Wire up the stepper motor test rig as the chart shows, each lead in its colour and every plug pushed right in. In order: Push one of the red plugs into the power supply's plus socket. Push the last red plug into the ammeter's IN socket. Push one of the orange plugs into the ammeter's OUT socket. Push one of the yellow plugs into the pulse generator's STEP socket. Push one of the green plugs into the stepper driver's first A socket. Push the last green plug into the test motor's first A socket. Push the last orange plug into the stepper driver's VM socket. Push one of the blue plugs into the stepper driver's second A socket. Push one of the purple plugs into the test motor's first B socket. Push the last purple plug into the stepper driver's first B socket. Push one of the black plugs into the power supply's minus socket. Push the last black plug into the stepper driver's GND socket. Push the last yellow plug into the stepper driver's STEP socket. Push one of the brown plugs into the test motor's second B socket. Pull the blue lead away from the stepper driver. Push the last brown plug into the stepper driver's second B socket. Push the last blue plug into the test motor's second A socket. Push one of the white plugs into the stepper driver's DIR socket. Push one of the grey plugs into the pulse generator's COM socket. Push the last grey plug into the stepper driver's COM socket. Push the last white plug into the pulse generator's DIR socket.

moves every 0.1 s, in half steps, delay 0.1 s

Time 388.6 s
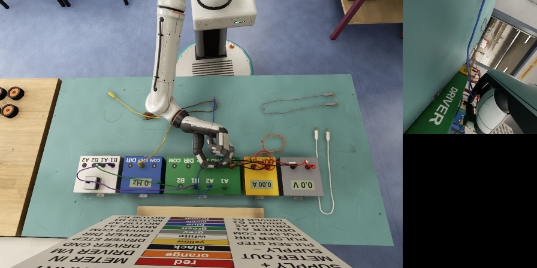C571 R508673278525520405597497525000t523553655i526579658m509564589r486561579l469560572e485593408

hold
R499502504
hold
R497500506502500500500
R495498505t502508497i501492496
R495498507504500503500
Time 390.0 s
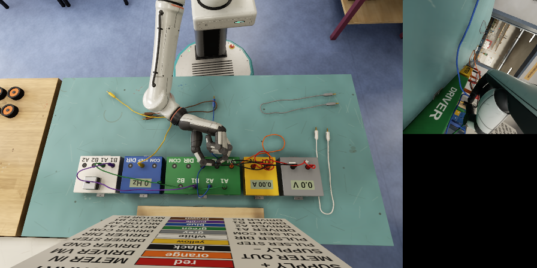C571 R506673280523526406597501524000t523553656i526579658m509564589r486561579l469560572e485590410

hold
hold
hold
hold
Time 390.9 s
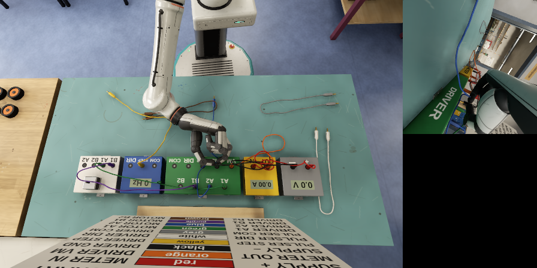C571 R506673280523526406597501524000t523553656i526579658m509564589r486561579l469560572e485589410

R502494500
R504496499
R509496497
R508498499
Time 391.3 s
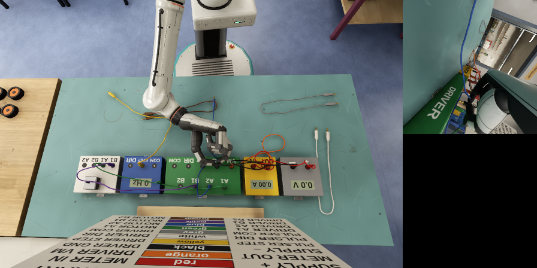C571 R507673279523526406597501524000t523553656i526579658m509564589r486561579l469560572e485589410

R508498499
R506498499
R506496499
hold
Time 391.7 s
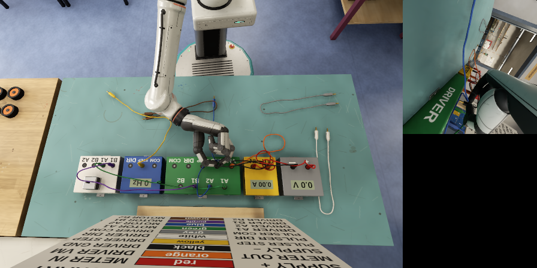C571 R508673278523526406597501524000t523553656i526578658m509564589r486561579l469560572e486589410

hold
R500498502
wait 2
R502500500
R502502500
R502502500
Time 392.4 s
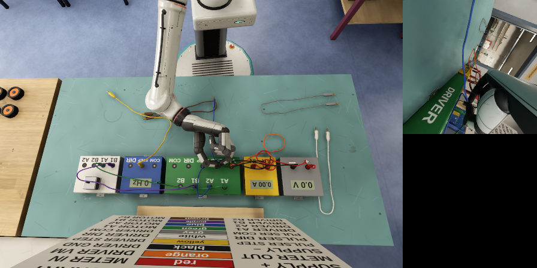C571 R509673278523526406597501524000t523553656i526578658m509564589r486561579l469560572e486590410

R500502502
hold
hold
R499500504
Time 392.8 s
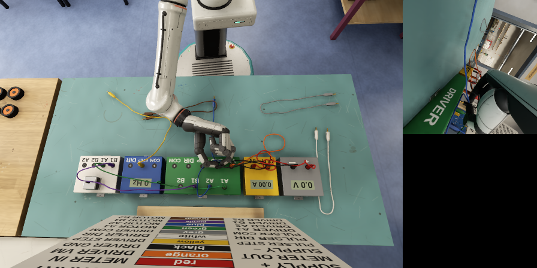C571 R509673278523526406597501524000t523553656i526578658m509564589r486561579l469560572e486590410

hold
R497500504
R497502506
hold
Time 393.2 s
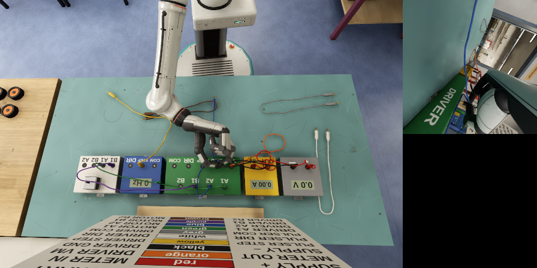C571 R509673278523526406597501524000t522553656i526579658m509564589r486561579l469560572e486590410

R497502504
R497500504
R497500504
R499500504
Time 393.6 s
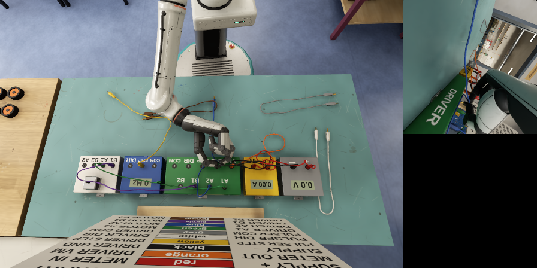C571 R508674279523526406597501524000t522553656i526579658m509564589r486561579l469560572e486590410

hold
hold
hold
hold
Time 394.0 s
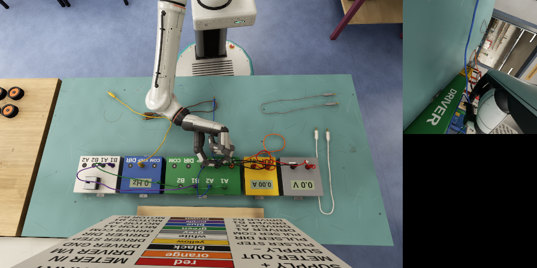C571 R508674279523526406597501524000t522553656i526579658m509564589r486561579l469560572e486590410

hold
hold
Rt503509495i502491495m500500501
Rt504513493i503487493
Ri503486492
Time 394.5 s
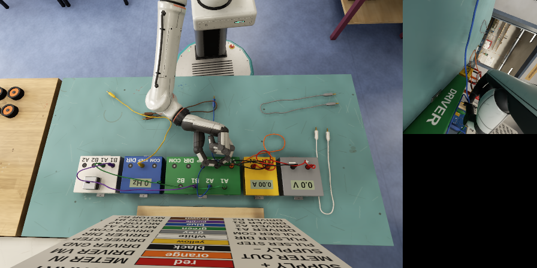C571 R508674279523526406597501524000t523553656i526578658m509564589r486561579l469560572e486590410

R501498504
Rt503514493m500500499
hold
hold
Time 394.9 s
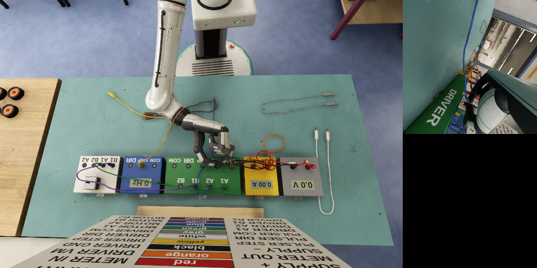C571 R508674279523526406597501524000t523553656i527578658m509564589r486561579l469560572e486590410

R499500504
hold
R500502502
hold
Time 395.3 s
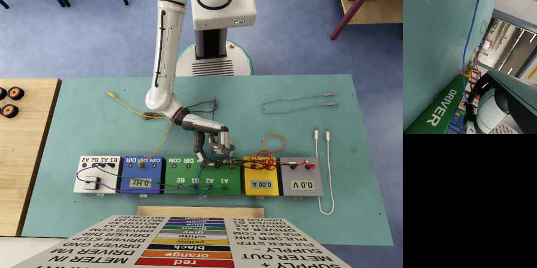C571 R508674279523526406597501524000t522553656i527578658m509564589r486561579l469560572e486590410

hold
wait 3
Rt504513494i502487493
R497502504
Rt503512494i501488493
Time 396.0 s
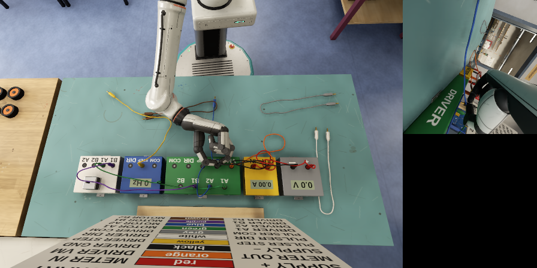C571 R508674279523526406597501524000t522553656i527578658m509564589r486561579l469560572e486590410

R495502503t503511494
Ri501489494
R496498501
hold
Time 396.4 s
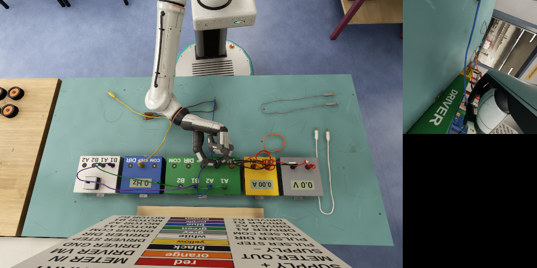C571 R508675280523526406597501524000t522553656i526578658m509564589r486561579l469560572e485590410

R496498501
hold
hold
R500500502
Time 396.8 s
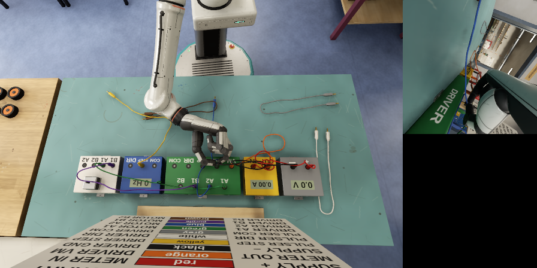C571 R507675280523526406597501524000t523553656i526578658m509564589r486561579l469560572e485590410

hold
hold
hold
hold
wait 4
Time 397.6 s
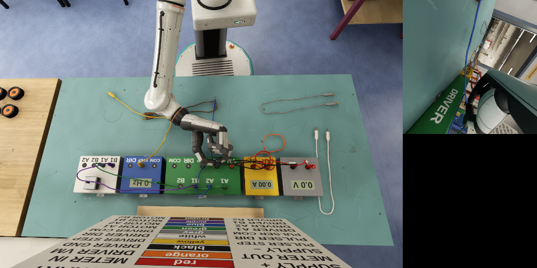C571 R507675280523526406597501524000t523553656i526578658m509564589r486561579l469560572e485590410

Rt503512494i503488493
R497500504t503514493i503487492
hold
R495500503
R495500503
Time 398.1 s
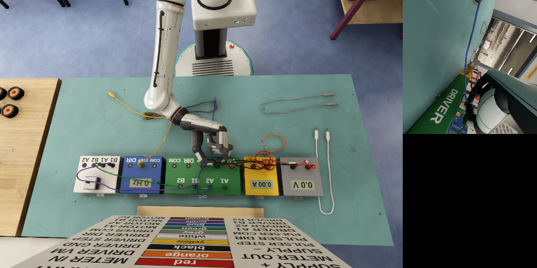C571 R507675280523526406597501524000t523554656i527578658m509564589r486561579l469560572e485590410

hold
R497502504
hold
R497504504
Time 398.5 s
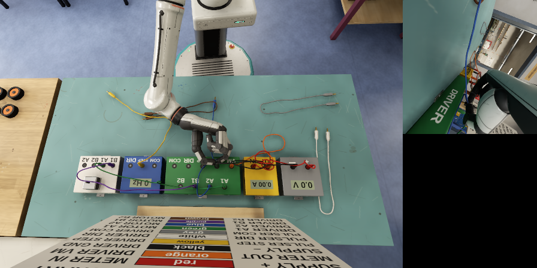C571 R507675280523526406597501524000t523554656i527578658m509564589r486561579l469560572e485590410

R498504502
R498504502
hold
hold
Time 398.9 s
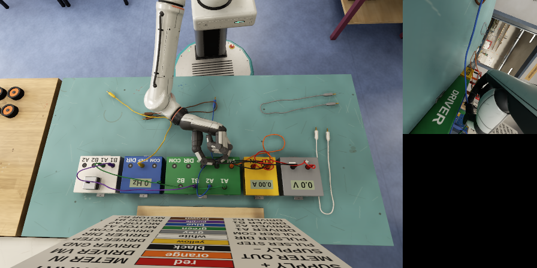C571 R507675280523526406597501524000t523554656i527578658m509564589r486561579l469560572e485590410

R498500502t504519489i503481488m500500501
R498502500t504522487i503478486
R498504500t504523487i504478486
R500506500
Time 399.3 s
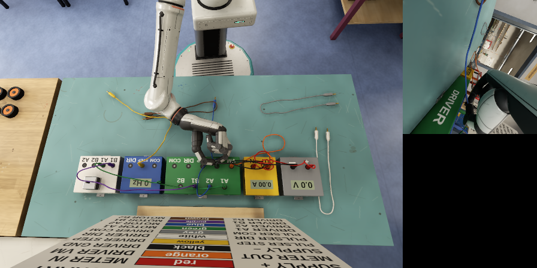C571 R507676280523526406597501524000t523554656i527578658m509564590r486561579l469560572e485590410

R500510500m500501499
R500510502
R498510502
R498512502
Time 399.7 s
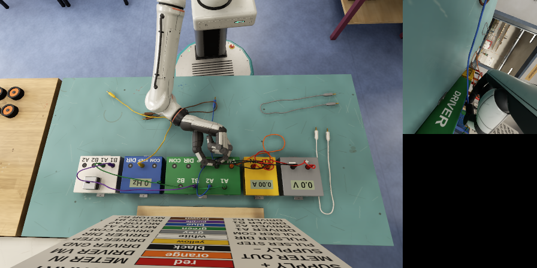C571 R507677280523526406597501524000t522553656i526578657m509564589r486561579l469560572e485591409

R498514502
R498514502
R498512502
R498510502
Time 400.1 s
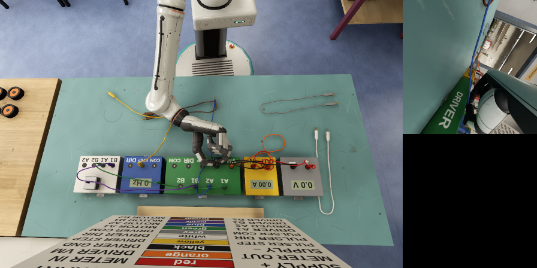C571 R507679280523526406597501524000t522553656i526578657m509565589r486561579l469560572e484592409

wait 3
R498506502t505520488i504481489
R498504502t504516491i503485492r499501499l500500499
R496502501t504513493i503488494
R496500501t503511494i502490495
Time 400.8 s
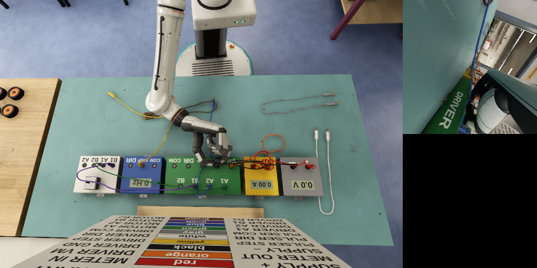C571 R507679280523526406597501524000t522553656i526578657m509565589r485561579l468560572e484592409

R498498502t503509495i501491496l501500500
R497496504t502508495i500492496
R497492504t503507496
R498490502t502507496i501493496
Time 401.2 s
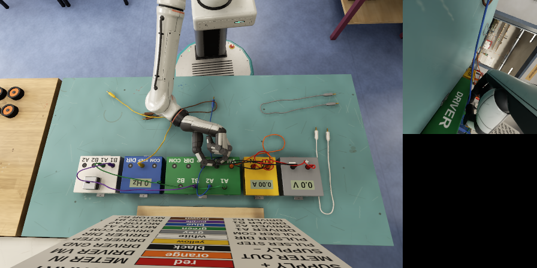C571 R507678280523526406597501524000t523553656i526578658m509564589r485561579l468560572e484592409

Rt501506496i501493497m500499501r500500501l501499501
R500492502
Ri501494497m500499502r500499502l501499502
Rt500506497m500500502
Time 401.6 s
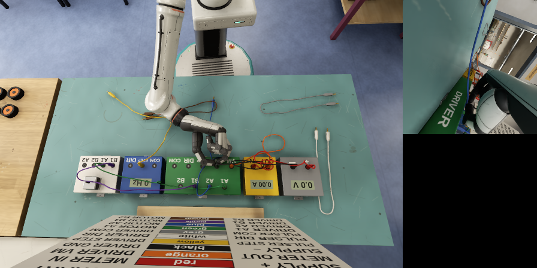C571 R507678280523526406597501524000t524553656i526578658m509564589r485561580l469559572e484591409

Rm500500502r500499502
Rm500500502l501500501
hold
Rt501503498i501497498m500500503r500499503l501499502
R498498502t500499498i500502498m500501506r500497505l502496505
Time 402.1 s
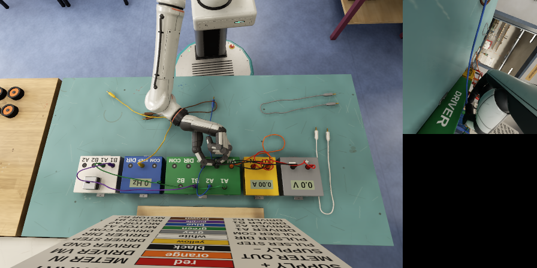C571 R507677280523526406597501524000t524553656i526578658m509563593r486560583l469558575e485591409

Rt500497499i499505499m500499507r501496506l501498505
Ri499505499r501496506l500499504
Rm499500503r500500503l500500503
R502498502t500499500m499500503r500500503
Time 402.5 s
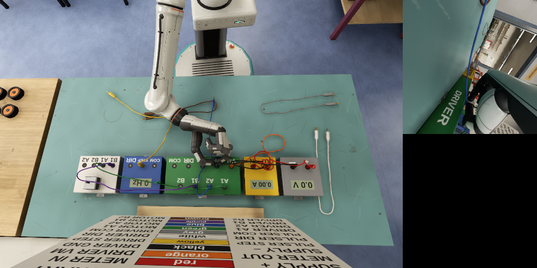C571 R506677280523526406597501524001t524551655i525583656m509562600r486555590l470555581e484591409

R502494502m500500503l500500503
R502490500m500500503r500501502
R500484500i500499500m500500503r499501502l500500502
R500480500m500500503
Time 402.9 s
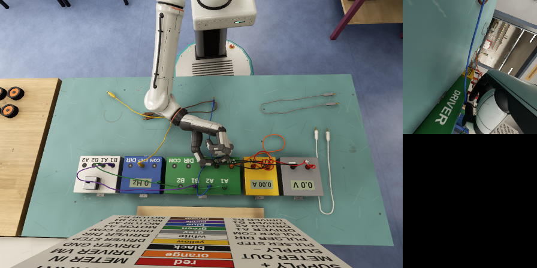C571 R507676280523526406597501524002t524550654i525584657m509562603r486556593l470555584e485590410

R502480500r500501501
R502484500
hold
hold
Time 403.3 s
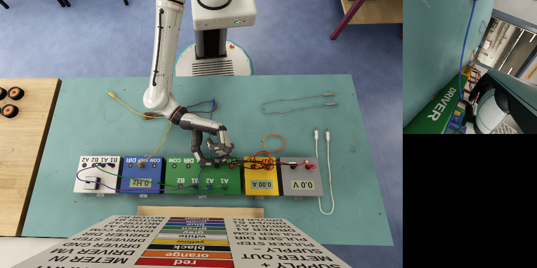C571 R507673280523526406597501524002t524550654i525584657m509562605r486557594l470555584e485589411

hold
R499498508
R497496516
R496494524
R493494527
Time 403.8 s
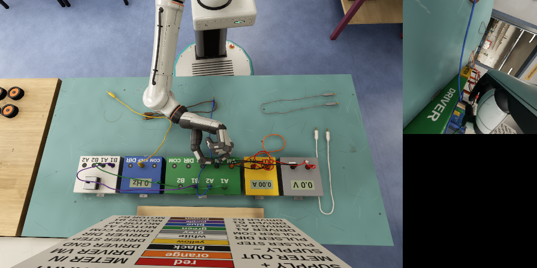C571 R506672282523526406597501524002t524550655i525584657m509562605r486557594l470555584e485587412

R490488533
R487482538t500498500i500502500
R484472546502500500500
R479468551504502499500
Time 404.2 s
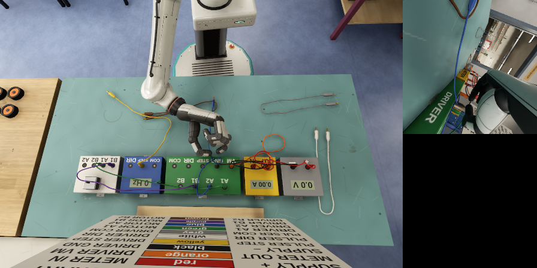C571 R504670289523526406597501524003t524549655i525585657m509562605r486557594l470555584e484580417

R472466560508498499500
R469466566512492502500
R462468567513488506500
R456472566515486509500
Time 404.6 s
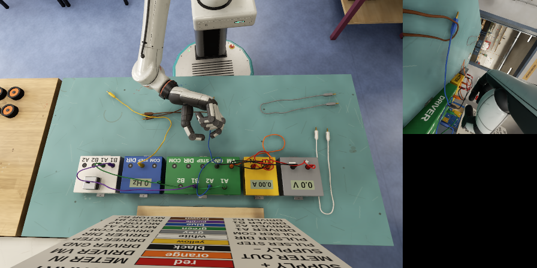C571 R498663303525532409596500526005t524548655i525586657m509562605r486557594l470555584e482572427

R455476563519484509500
R455478561520484512500
R458484556520484514500
R461486552520484515500
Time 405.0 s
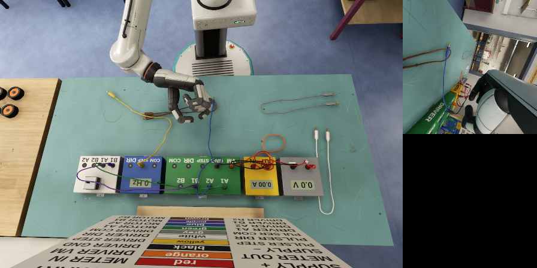C571 R488659317532545417593504537005t524548655i525586657m509562605r486557594l470555584e480568433

R464488547521484518500
R466488543521486518500
R469490541521488520500
R471492540521488520500
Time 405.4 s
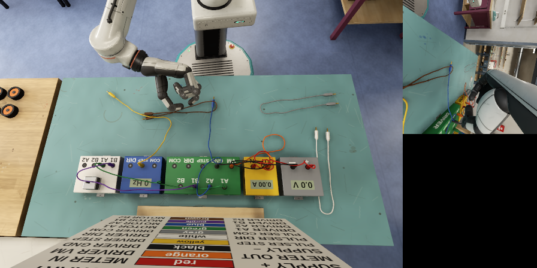C571 R480658328534561428587508548005t524548655i525586657m509562605r486557594l470555584e480566436

R474494536521488520500
R472496536521488520500
R474496534521490520500
R476498533521492522500
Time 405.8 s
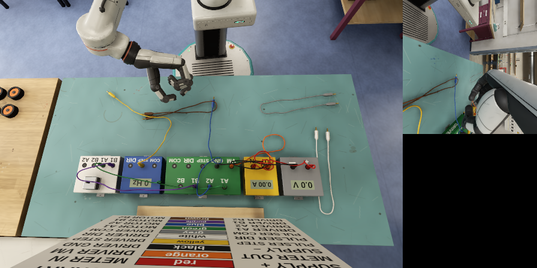C571 R474658337530575441581513557005t524548655i525586657m509562605r486557594l470555584e480566436

R478500533519492521500
R478500535521492520500
R479500531521492520500
R479502529521494522500
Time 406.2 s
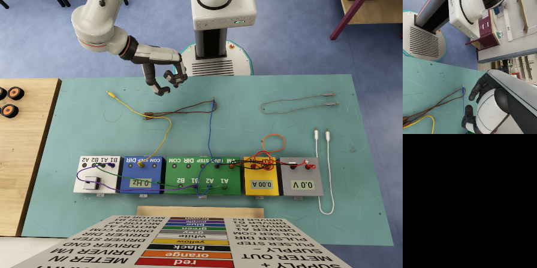C571 R468659345521587455575515564005t524548655i525586657m509562605r486557594l470555584e482565435

R479502529521494522500
R481502529521494520500
R481506531521494520500
R479508531521496522500
